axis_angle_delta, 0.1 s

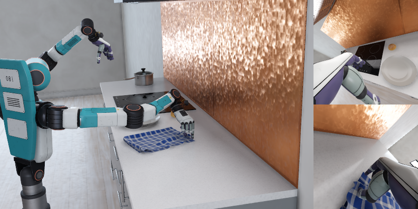R 575 -580 935, -2 -6 -100, -39 -92 6, 22, tips 15 20 122, 15 78 123, 7 37 87, -8 31 78, -18 33 71. L 561 -55 1314, 0 0 -100, -100 0 0, 93, tips 15 10 122, 21 -103 119, 4 -105 123, -13 -106 119, -28 -102 98. Camera -1074 -1523 1615, 80 55 -26, 56 -83 -5

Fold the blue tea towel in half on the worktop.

right position: 0.1 0.1 -0.6; rotation: -0.11 -0.84 -0.53 0.1; gripper: 2.4; thumb: 0.0 0.0 0.0; index: 0.0 0.1 -0.1; middle: 0.0 0.0 0.0; ring: 0.0 0.0 -0.1; little: 0.0 0.0 0.1
left position: 0.0 0.0 0.0; rotation: -0.15 0.16 0.98 0.1
